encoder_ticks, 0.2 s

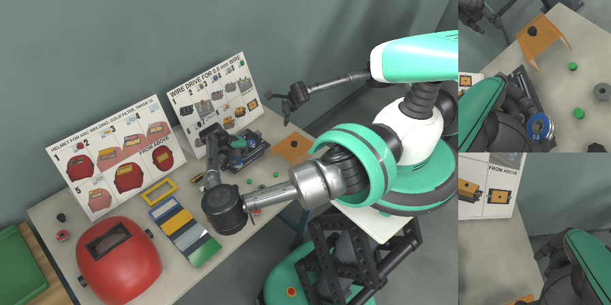R joints 72 26 -85 106 38 -107 112, 458 -55 152, 0 1 -100, 79 -62 0, 41, tips 15 8 124, 14 85 125, 6 44 74, -10 40 66, -21 39 60. L joints 53 65 -66 101 105 -61 -62, 417 214 104, -1 1 -100, -8 100 1, 21, tips 15 -21 124, 15 -70 126, 7 -45 63, -10 -42 56, -22 -41 51. Torso joints 366. Base. Camera -219 730 1032, 55 -41 -73, -60 -80 0
2862,2341,1082,3255,2477,833,3322,41,15,8,124,14,85,125,6,44,74,-10,40,66,-21,39,60,2647,2786,1298,3194,3242,1350,1339,21,15,-21,124,15,-70,126,7,-45,63,-10,-42,56,-22,-41,51,366,0,0,2048

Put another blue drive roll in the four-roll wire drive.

2863,2340,1083,3254,2479,830,3321,41,15,9,124,14,86,125,6,44,74,-10,40,66,-21,39,60,2717,2687,1275,3117,3213,1339,1403,6,16,-37,120,17,-53,122,7,-45,63,-10,-44,55,-22,-42,50,366,0,0,2048
